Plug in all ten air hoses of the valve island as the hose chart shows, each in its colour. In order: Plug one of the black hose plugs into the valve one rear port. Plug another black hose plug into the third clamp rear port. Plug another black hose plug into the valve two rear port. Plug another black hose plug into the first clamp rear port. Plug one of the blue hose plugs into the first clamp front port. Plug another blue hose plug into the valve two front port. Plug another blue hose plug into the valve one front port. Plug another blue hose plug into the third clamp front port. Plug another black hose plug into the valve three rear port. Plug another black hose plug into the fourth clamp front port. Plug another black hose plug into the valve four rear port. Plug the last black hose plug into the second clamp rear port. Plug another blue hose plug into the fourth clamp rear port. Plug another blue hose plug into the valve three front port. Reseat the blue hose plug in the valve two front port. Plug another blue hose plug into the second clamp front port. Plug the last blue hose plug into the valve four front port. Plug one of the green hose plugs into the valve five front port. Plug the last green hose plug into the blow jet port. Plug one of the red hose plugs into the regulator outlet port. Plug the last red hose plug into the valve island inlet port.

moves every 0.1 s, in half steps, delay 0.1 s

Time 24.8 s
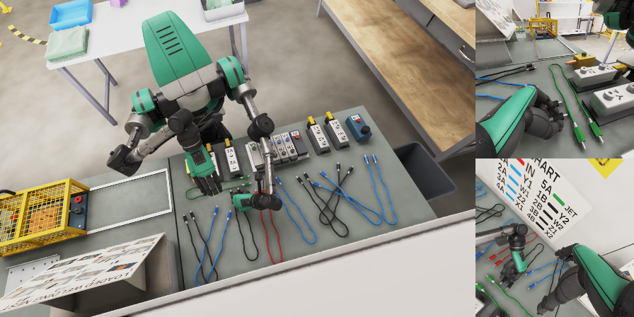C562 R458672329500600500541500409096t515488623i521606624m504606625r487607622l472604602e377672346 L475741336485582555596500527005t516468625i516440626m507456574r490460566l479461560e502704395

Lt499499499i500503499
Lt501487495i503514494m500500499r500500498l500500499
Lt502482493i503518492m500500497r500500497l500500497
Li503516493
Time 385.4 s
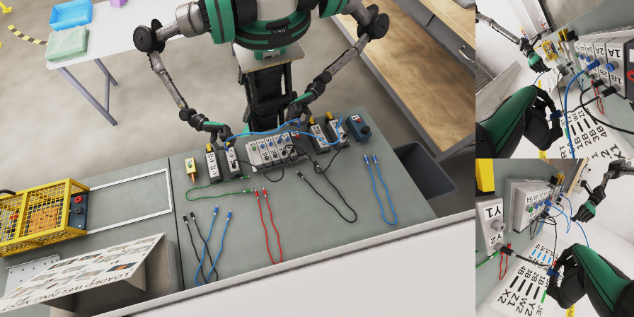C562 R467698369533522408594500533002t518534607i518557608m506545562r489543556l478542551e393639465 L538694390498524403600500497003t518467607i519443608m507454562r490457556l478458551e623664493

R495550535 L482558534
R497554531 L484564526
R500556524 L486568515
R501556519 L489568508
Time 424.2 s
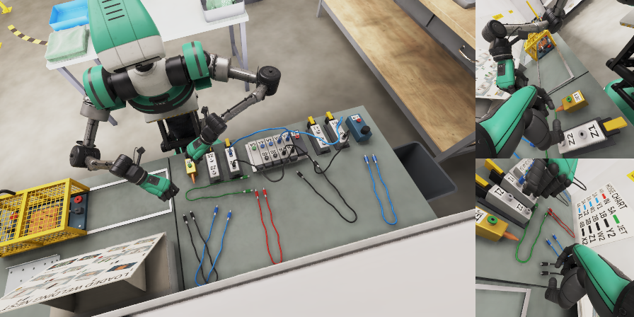C562 R404713326497597474600500490011t518528606i518566608m506543574r490540566l478540559e311701366 L436709367500600500593500536012t517472607i517434608m507457574r490460566l479461560e511678436

Re505516489 Le502516492
Re503514491 L498502501e502514492
R500502500
R500504500 L500504500
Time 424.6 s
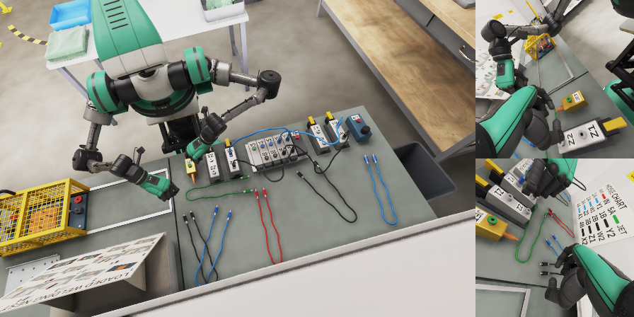C562 R404713326497597474600500490011t518528606i518566608m506543574r490540566l478540559e312704364 L436709367500600500593500536012t517472607i517434608m507457574r490460566l479461560e512681435

hold
hold
hold
R500502500
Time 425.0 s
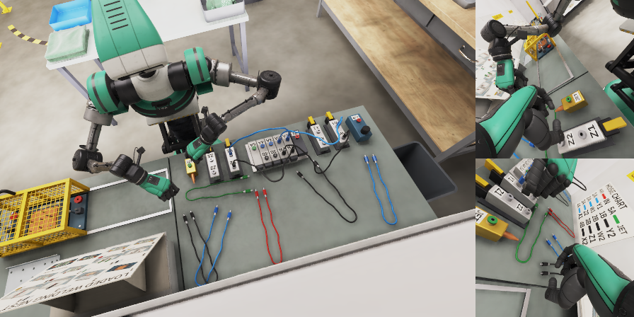C562 R404713326497597474600500490011t518528606i518566608m506543574r490540566l478540559e312704364 L436710367500600500593500536012t517472607i517434608m507457574r490460566l479461560e512681435

hold
L500500500
R509504499
R527512493500502500500
R551522486500504500500
R575532482500506500500
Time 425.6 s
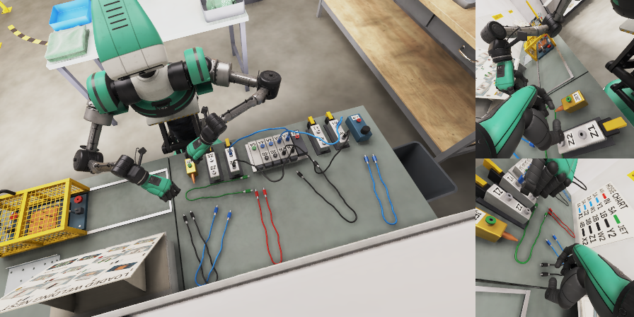C562 R408714325497597474599500489011t518528606i518566608m506543574r490540566l478540559e316704363 L436709367500600500593500536012t517472607i517434608m507457574r490460566l479461560e512681435

R587536478500508500500
R592538478500508500500
R591540476499508498500
R592540475499508498500
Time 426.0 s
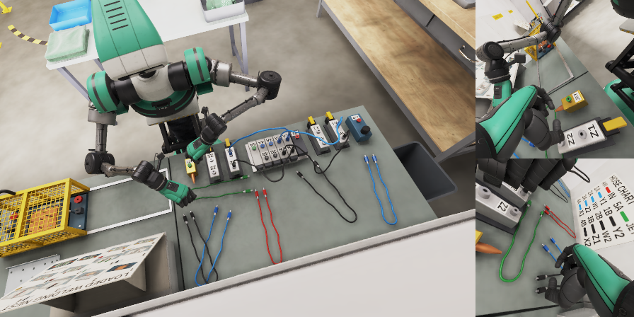C562 R425721320495597475599501484011t518528606i518566608m506543574r490540566l478540559e332705361 L436710367500600500593500536012t517472607i517434608m507457574r490460566l479461560e512681435

R591540473499508498500
R591538473497506499500
R591540473497506499500
R589542474497506499500
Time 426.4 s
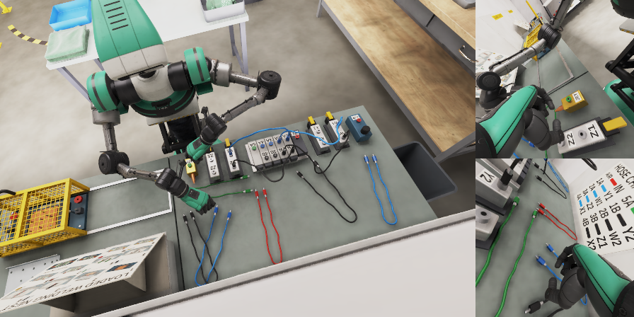C562 R441729316494597476598501480011t518528606i518566608m506543574r490540566l478540559e345704361 L436710367500600500593500536012t517472607i517434608m507457574r490460566l479461560e512681435

R585542475e583480511
R576540479499504498500e571468507
R560532481499504498500e559462508
R543518485498504497500
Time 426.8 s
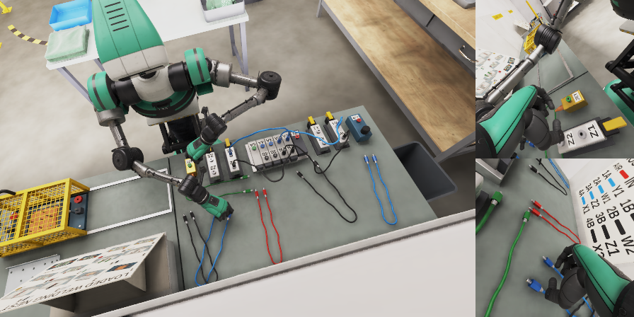C562 R459738311493597476597502476011t518528606i518566608m506543574r490540566l478540559e365697363 L436710367500600500593500536012t517472607i517434608m507457574r490460566l479461560e512682435

R526510492
hold
R502500496
hold
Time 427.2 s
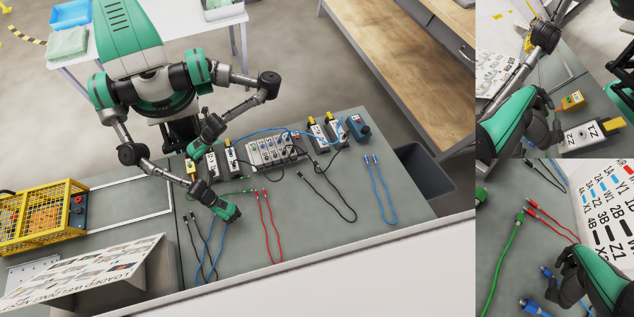C562 R464740309493597475597500475011t518528606i518566608m506543574r490540566l478540559e369695365 L436710367500600500593500536012t517472607i517434608m507457574r490460566l479461560e512682435

hold
hold
hold
R499502503
R499506503e498496497
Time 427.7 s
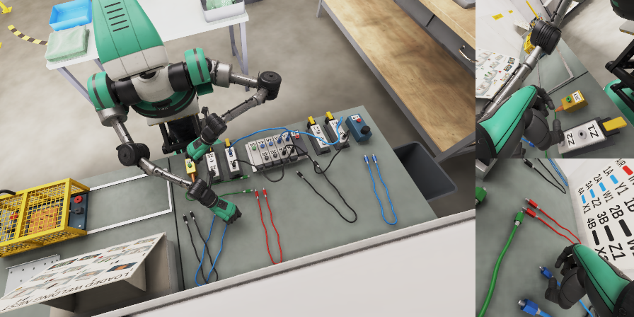C562 R464740309494597475597500475011t518528606i518566608m506543574r490540566l478540559e369695365 L436710367500600500593500536012t517472607i517434608m507457574r490460566l479461560e512682435

R499510503
R499512503
R499514503
R499512503e498498497
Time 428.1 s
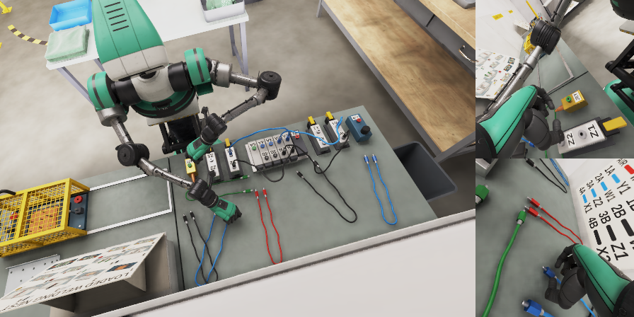C562 R464742309494597475597500475011t518528606i518566608m506543574r490540566l478540559e369695365 L436710367500600500593500536012t517472607i517434608m507457574r490460566l479461560e512682435

R501510502
R500510500
R500510500e499496498
R498508501
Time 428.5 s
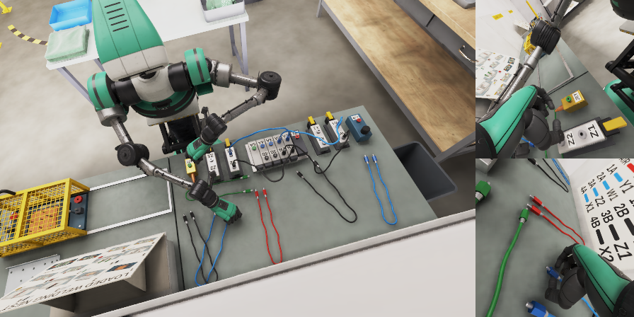C562 R464745310494597475597500475011t518528606i518566608m506543574r490540566l478540559e369695365 L436710367500600500593500536012t517472607i517434608m507457574r490460566l479461560e512682435

hold
hold
hold
Rt499504500i500496500
Rt499505500i500495500
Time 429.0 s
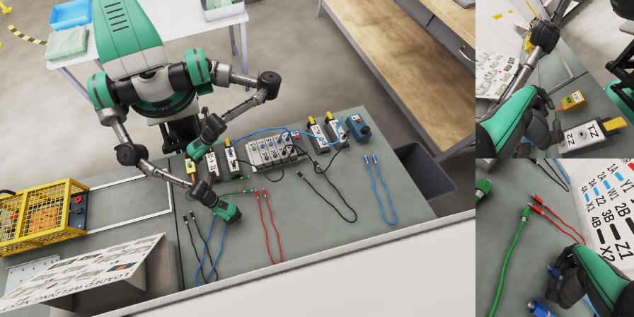C562 R464745310494597475597500475010t518529606i518565608m506543574r490540566l478540559e368695364 L436710367500600500593500536012t517472607i517434608m507457574r490460566l479461560e512682435

Rt500504500
Rt500502500i500495500
Ri501495500
Rt500498499i500499499
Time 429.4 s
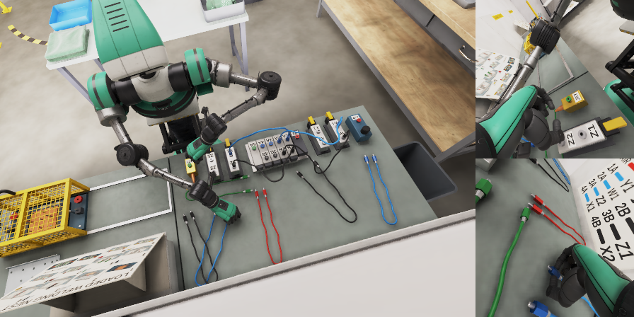C562 R464745310494597475597500475004t517532606i518560608m506543574r490540566l478540559e368695364 L436710367500600500593500536012t517472607i517434608m507457574r490460566l479461560e512682435

Rt501505497i501494496m500500498r500501498l501500499
Rt502512493i502489492m500500497r500500497l501500497
Rt502516493i503486492m500500497
Rt502514493i503488493m500500497r500500497
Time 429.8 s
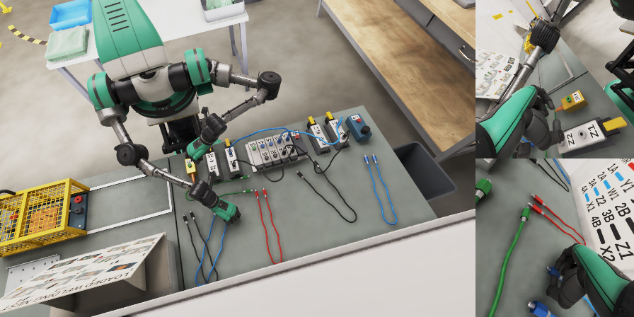C562 R464745310494597475597500475001t518534605i519557606m506543571r490540563l479540557e368695364 L436710367500600500593500536012t517472607i517434608m507457574r490460566l479461560e512682435

Rt502515492i503487494m500500497r500500497l500500498
Rt501516492i502487494m500500497l500500498
Rm500500497r500501497l500501498
hold
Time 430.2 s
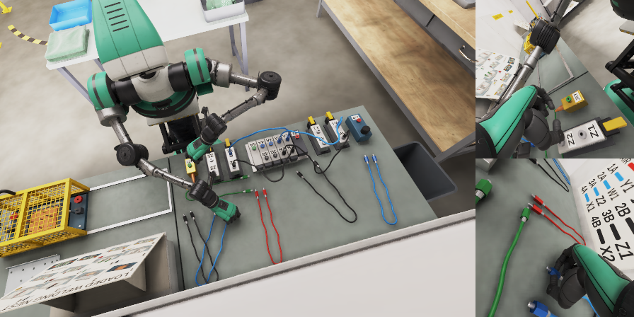C562 R464745310494597475597500475000t518535606i519557607m507543568r490540560l479540554e368695364 L436710367500600500593500536012t517472607i517434608m507457574r490460566l479461560e512682435

Rt501515491m500500497r500501497l500501498
hold
Rt502515490m500500497r500501498l500501498
R499500498
R499488498
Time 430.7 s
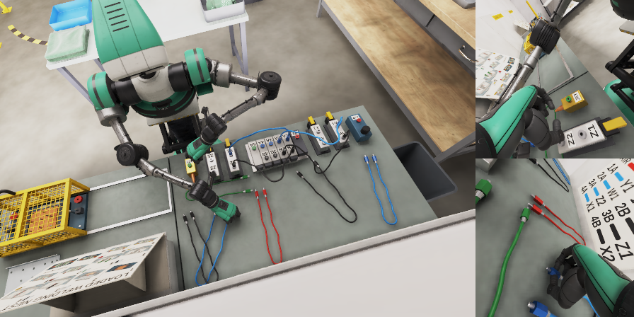C562 R464745310494597475597500475000t518535606i519557607m507543564r490541557l478541552e368695364 L436710367500600500593500536012t517472607i517434608m507457574r490460566l479461560e512682435

R499472498t502515491m500501499r500501499l500500499e493476490
R491452494498496501500e484460480
R480438485498494501500e475450474
R465440473500490500500e463452472
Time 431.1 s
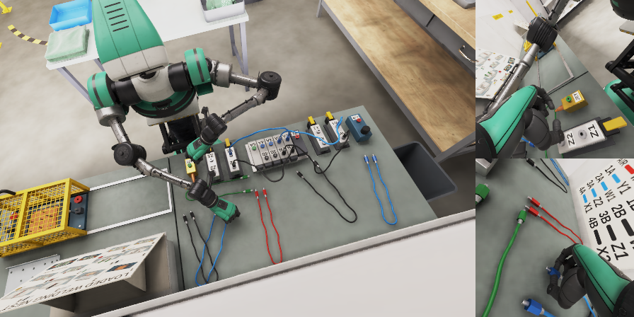C562 R463739309493596474597500477001t518535606i519557607m507544563r490542556l478542551e365688361 L436710367499600500593501536012t517472607i517434608m507457574r490460566l479461560e512682435

R454446466500490500500
R448450463500490500500
R447448466502490499500
R448446468502488499500
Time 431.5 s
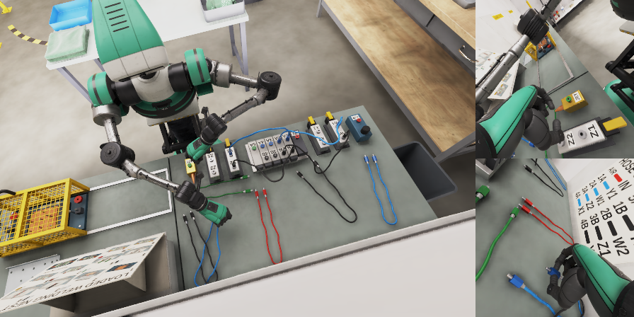C562 R454728302495596473599500483001t518535606i519557607m507544563r490542556l478542551e357683356 L436710367499600500593501536012t517472607i517434608m507457574r490460566l479461560e512682435

R448448470500488500500
R446450472500488500500
R443450471501488502500
R442450472501488502500
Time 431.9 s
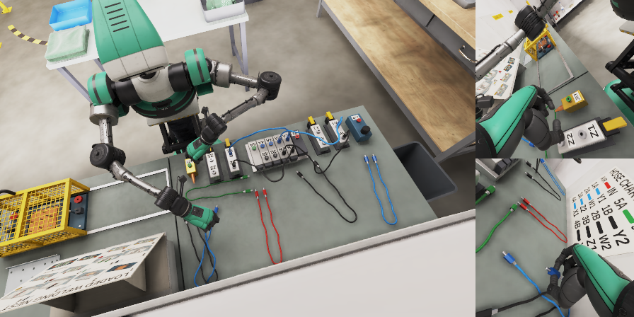C562 R443718296498596473600500492001t518535606i519557607m507544563r490542556l478542551e350680354 L436710367499600500593501536012t517472607i517434608m507457574r490460566l479461560e512682435

R441452475500486500500e468476493
R445458480500488500500
R450462484500490500500
R462474490501492502500
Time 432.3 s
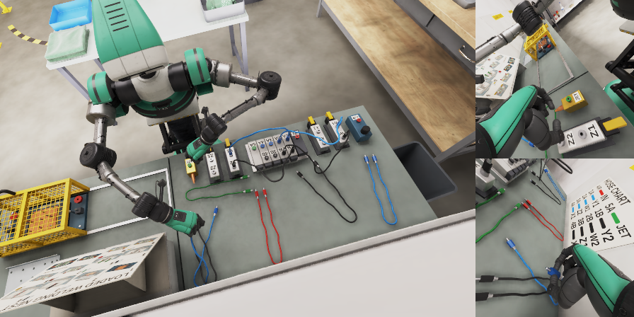C562 R432708291500596473600500500001t518535606i519557607m507544563r490542556l478542551e344676353 L436710367500600500593500536012t517472607i517434608m507457574r490460566l479461560e512681435

R471480493501494502500
R482488495500496500500
hold
hold
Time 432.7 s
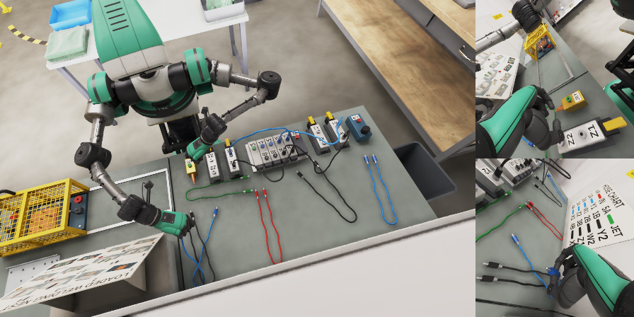C562 R427705290501596473600500504001t518535606i519557607m507544563r490542556l478542551e341675353 L436710367499600500593500536012t517472607i517434608m507457574r490460566l479461560e512681435

hold
L498506480503498501500t500504500i500496500
L496516459506498501500t499509500i499491500
L492526432509498503500t498513503i498486503
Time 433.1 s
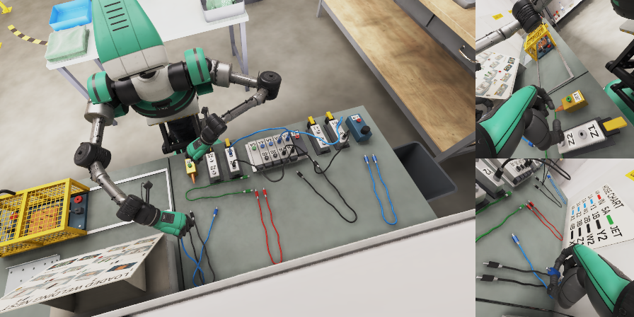C562 R427705290501596473600500504001t518535606i519557607m507544563r490542556l478542551e341675353 L435710365499600501593500537015t517474607i517432608m507456574r490460566l479461560e511683431

Rt503516490m500501500r500501499 L492534418511498505500t497515510i498483511
L492538411512496504500t498513512i499487512
L493538410512496504500t498508509
L492538411511496505500i500498503
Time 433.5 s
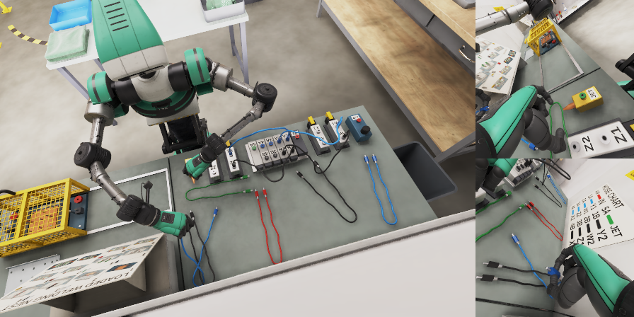C562 R427705290501596473600500504001t518535606i519557607m507545563r490543556l478542551e341675353 L434717349496599510592500539041t515491617i515413619m507456574r490460566l479461560e503688417

L490538412511496505500
L488540413511498505500t501501501
R500500500 L487540414511498505500e439504433
L487544414509498506500
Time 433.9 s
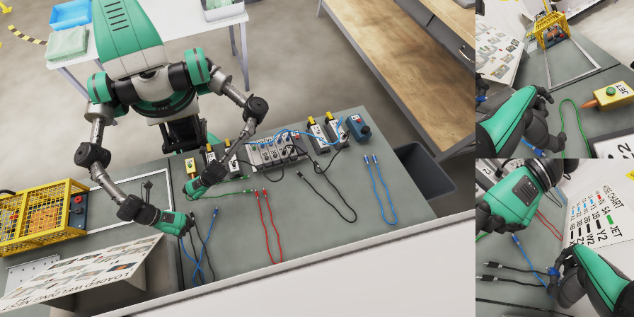C562 R427705290501596473600500504001t519535606i519557607m507545563r490543556l478542551e341675353 L432725332492598518592500540043t514493620i515412621m507456574r490460566l479461560e491690403

L491544414508496504500
L494542424507498503500
L497538436507498503500
L500530454504500502500
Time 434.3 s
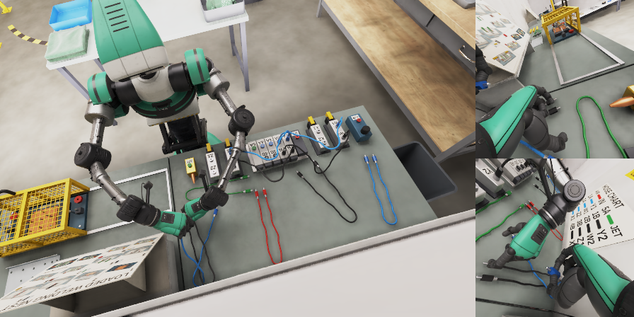C562 R427705290501596473600500504001t519535606i519557607m507545563r490543556l478542551e341676353 L430734316489596525591500541044t515493620i515412621m507456574r490460566l479461560e475690390

L501520470
L501510484
hold
hold
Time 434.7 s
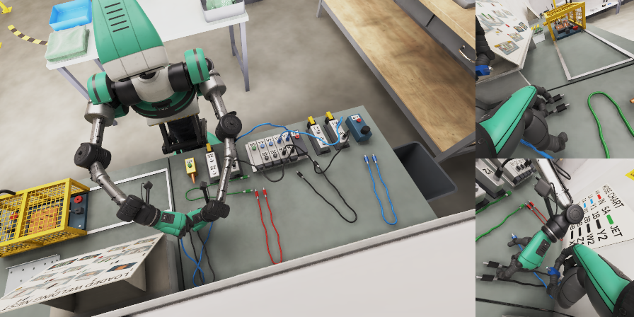C562 R427705290501596473600500504001t519535606i519557607m507545563r490543556l478542551e341676353 L430738310488596527591500541044t515493620i515412621m507456574r490460566l479461560e468689387

hold
hold
hold
hold
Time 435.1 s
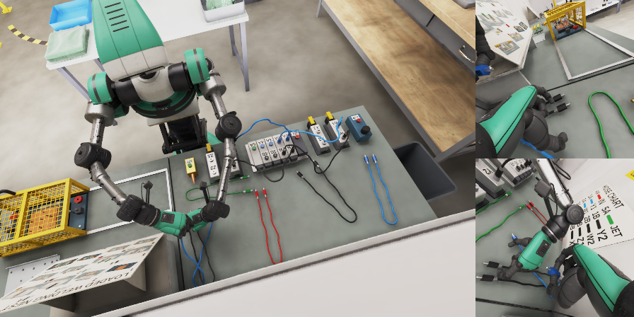C562 R427705290501596473600500504001t519535606i519557607m507545563r490543556l478542551e341676353 L430738310488596526591500541044t515493620i515412621m507456574r490460566l479461560e468689387

Ri502487494
hold
hold
hold
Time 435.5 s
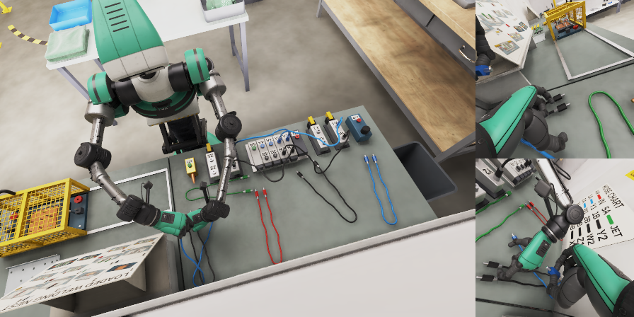C562 R427705290501596473600500504001t519535606i519557607m507545563r490543556l478542551e341676353 L430738310488596526591500541044t515493620i515412621m507456574r490460566l479461560e468689387

hold
hold
hold
hold
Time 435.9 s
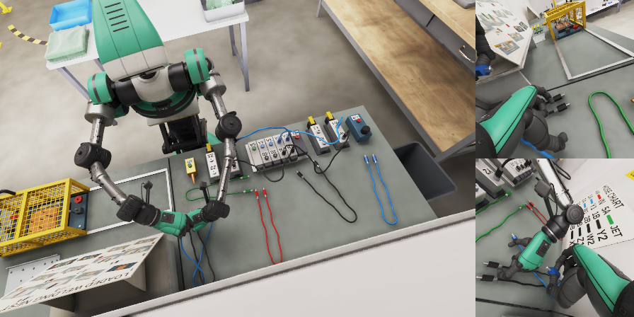C562 R427705290501596473600500504001t519535606i519557607m507545563r490543556l478542551e341676353 L430738310488596526591500541044t515493620i515412621m507456574r490460566l479461560e468689387

hold
hold
L501502504
L500506507
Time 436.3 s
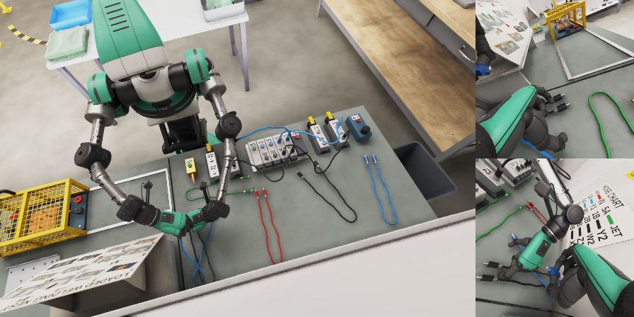C562 R427705290501596473600500504001t519535606i519557607m507545563r490543556l478542551e341676353 L430738310488596526591500541044t515493620i515412621m507456574r490460566l479461560e468689387

L501510509
L500510507
L501510504
L501510502
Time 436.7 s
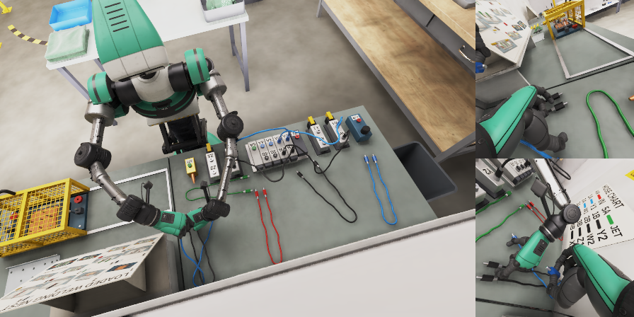C562 R427705290501596473600500504001t519535606i519557607m507545563r490543556l478542551e341676353 L430740312488596526591500541044t515493620i515412621m507456574r490460566l479461560e470691388

Rt501516489i502488494 L500512500
L498510501
L502506506
L504502509
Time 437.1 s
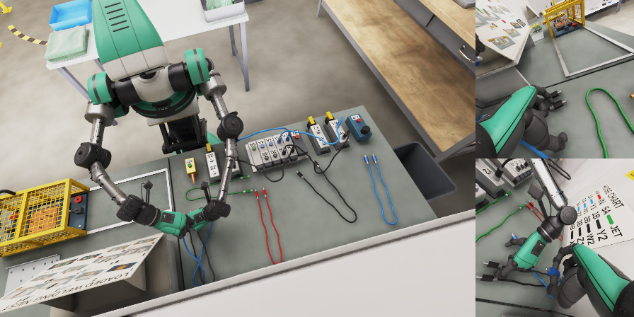C562 R427705290501596473600500504000t517536606i525556607m507545563r490543556l478542551e341676353 L430742312488596526591500541044t515493620i515412621m507456574r490460566l479461560e470692389

Rt504515490 L506500513
Rt504511493i495492496m500500499l500501499 L504498512
Rt504506495i494496498 L508498511
L508498509
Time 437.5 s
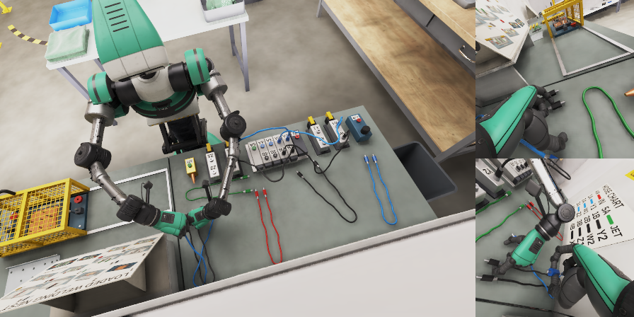C562 R427705290501596473600500504000t517536605i524557608m507545563r490543556l478542550e341676353 L431742314488596526591500541044t515493620i515412621m507456574r490460566l479461560e474693391

Rl501500500 L510500508
Rt501507496i499495498 L510500508
L510500508
L512500506
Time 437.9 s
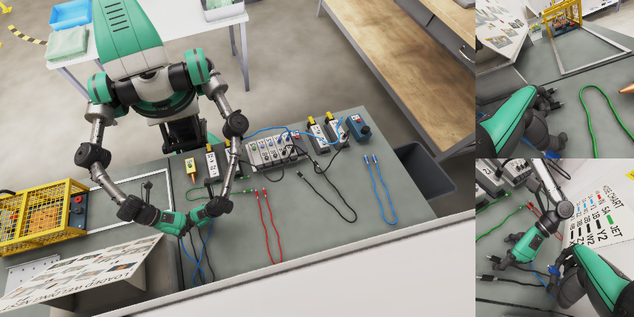C562 R427705290501596473600500504001t520536605i519558608m507545562r490543555l478542550e341676353 L433742316488596526591500541044t515493620i515412621m507456574r490460566l479461560e476694392

L509500506
L505500504
hold
hold
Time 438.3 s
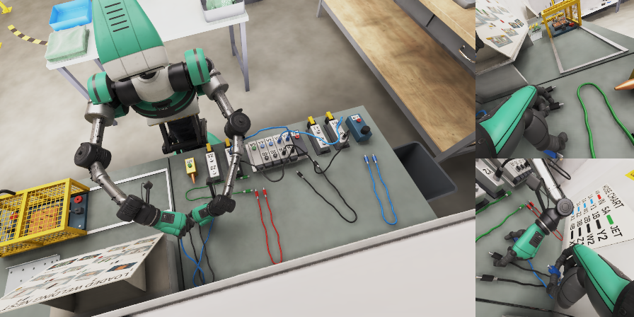C562 R427705290501596473600500504001t519536605i518558608m507545562r490543555l478542550e341676353 L435742317488596526591500541044t515493620i515412621m507456574r490460566l479461560e477694393

Lt499501500
Li500501499
L497498499500502500500t500496493i500507491
L493498497503504501500t501488486i501512487
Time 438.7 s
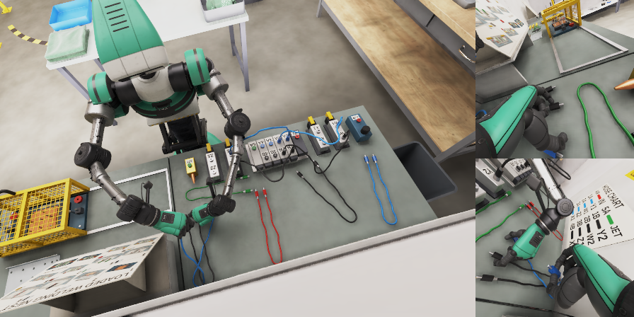C562 R427705290501596473600500504001t519536605i518558608m507545562r490543555l478542550e341676353 L435742316488596526591500541042t515493619i515415619m507456574r490460566l479461560e477694393

L489498498503508501500i501511489
Rt500506497l500500501 L488500496500508500500t501490492i501510495
L486500497500510500500t501492498i501509499
L488500496500514500500t502490500i501505500
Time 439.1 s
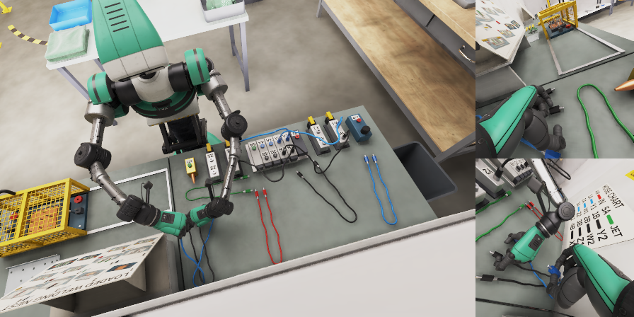C562 R427705290501596473600500504001t519536605i518558608m507545562r490543556l478542551e341676353 L432742316490595528593500536022t516479607i517429608m507456574r490460566l479461560e472693390

L486500497500516500500i500505500
L488502496500512500500t500502499i501502499
L489502498t500498498i502509497m500500498r500500498l500499498
L489502498t500501500i500501500m499500501r500500501l501500500
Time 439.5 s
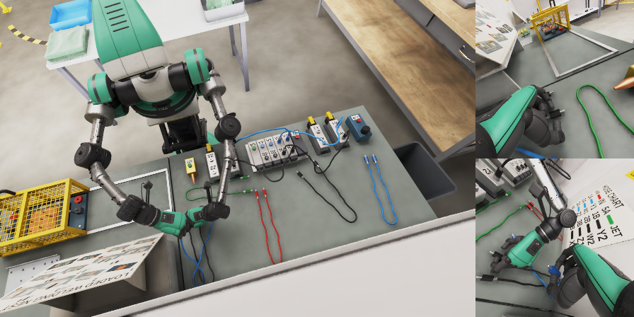C562 R427705290501596473600500504001t519536605i518558608m507545562r490543556l478542551e341676353 L430743315492595529596500528015t517475606i518435607m507456574r490460565l479461559e466691387

L491502497t500498500r500500501
L493504497t500499500i500500501m500500501r500500501l500500501
L497506499t500499500i500499500
Rt500505498i501494497 L500508500t500499500
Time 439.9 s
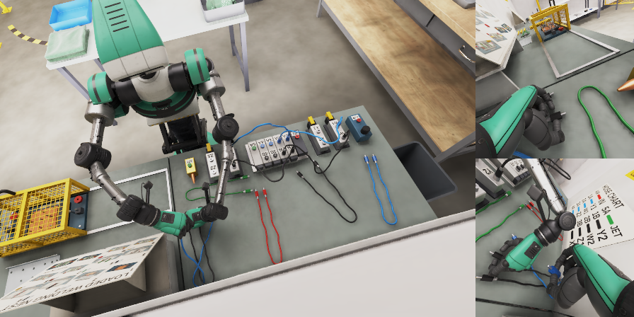C562 R427705290501596473600500504001t519536605i518558608m507545562r490543556l478542551e341676353 L429743315492595529596500528011t517472606i518436607m506457574r490460566l479461560e465691386

L500508500
L500508500
L498508501
Rt500507497i501492497
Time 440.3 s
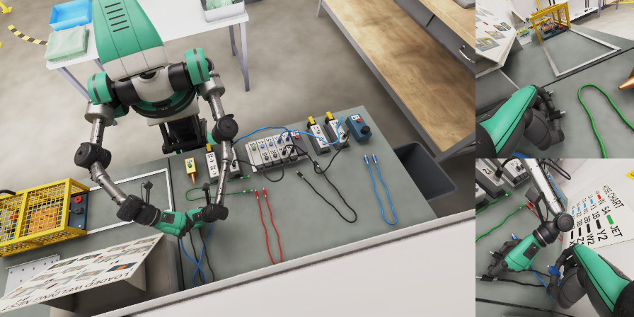C562 R427705290501596473600500504001t519535605i518557608m507545562r490543556l478542551e341676353 L429745315492595529596500528011t517472606i518435607m507456574r490460566l478461560e464692386

hold
hold
hold
hold
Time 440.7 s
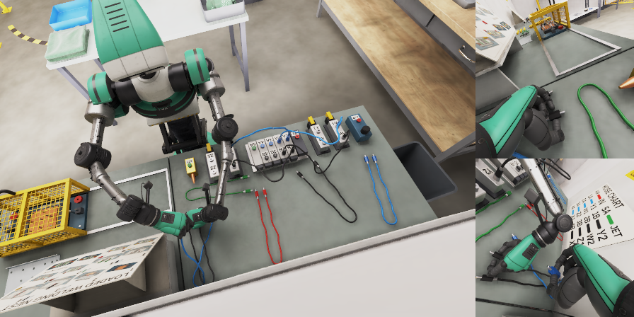C562 R427705290501596473600500504001t518535605i518557608m507545562r490543556l478542551e341676353 L429746315492595529596500528011t517472606i518435607m507456574r490460566l478461560e464692386

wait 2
Lt500497500i500503500
Lt500495500i500504500
Li500504500
Li500505500
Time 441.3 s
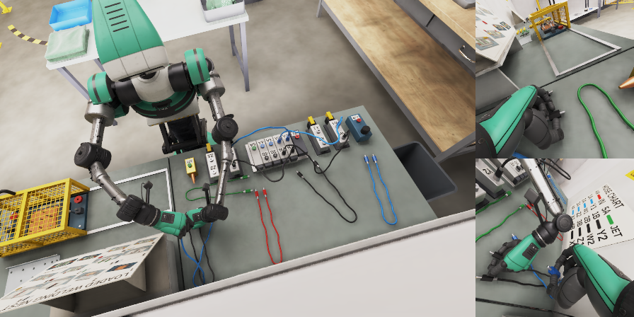C562 R427705290501596473600500504001t518535606i518557608m507545562r490543556l478542551e341676353 L429746315492595529596500528006t517468606i518438607m507457574r490460566l478461560e464692386

Li500505500
Li500500501
Lt501497497i501504497m500500499r500500499l501500499
Lt501491495i502509494m500500497r500500497l501500497
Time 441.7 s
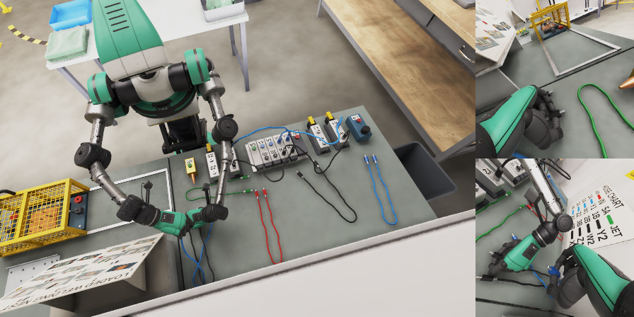C562 R427705290501596473600500504001t518535606i518557608m507545562r490543556l478542551e341676353 L429745315492595529596500528004t517467606i518440608m507457574r490460566l479461559e464692386

Lt502488493i503513492
Lt501489495i502511495m500500497r500500497
Lt501487494i502513494m500500497r500500497l500500498
Rt500507497i502492495 Lt501490496i500509496m500500497l501500498
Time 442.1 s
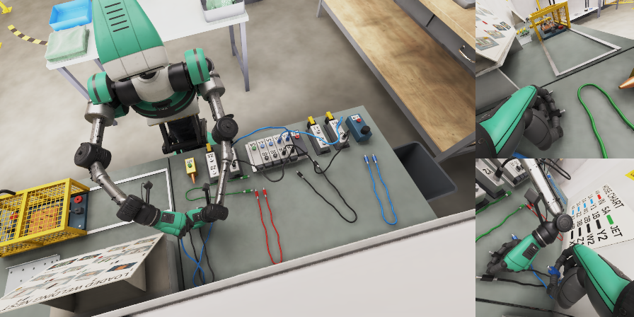C562 R427705290501596473600500504001t518535606i518557608m507545562r490543556l478542551e341676353 L429745315492595529596500528003t518466606i520442607m507456570r490460562l479461556e464692386

Lt500493497i499506497m500500497r500500497l501499498
Lt501492496i498507496m500500497r500499497l501499498
Lt501493496i500506497m500500497l500500498
Lm500500497r500499497l500500498
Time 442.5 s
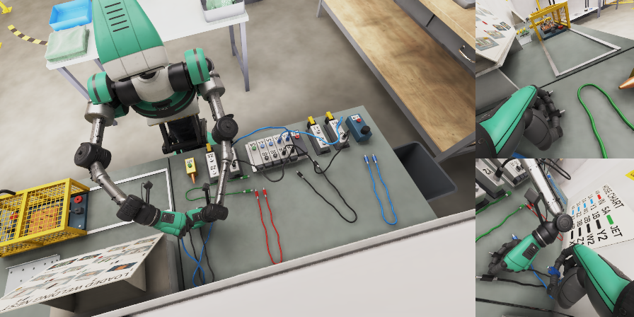C562 R427705290501596473600500504001t518535606i519557608m507545562r490543556l478542551e341676353 L428745315492595529596500528002t518466606i519442607m507456566r490459559l479460554e464692386

L503490501t501492496i501507497m500500497l500500498
L503474501m500499498
L512460499497500499500r500499499l500499499e525482505
L528452498492500498500m500499499
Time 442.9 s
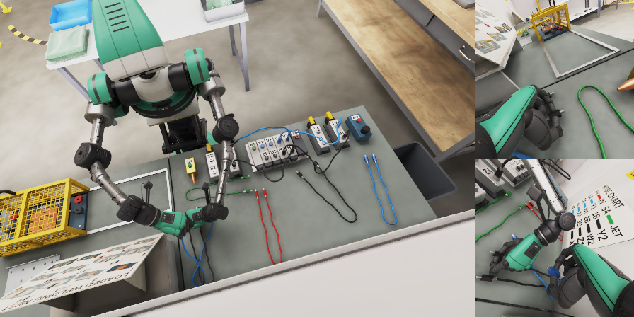C562 R427705290501596473600500504001t518535606i519557608m507545562r490543556l478542551e341676353 L429741315492596528596500528002t518466606i518442608m507456563r490459557l479460552e466691387

L548456499488500496500
L561464497488502496500t501493497r499499499l500499499
L567472495488502496500
L566474490486502497500
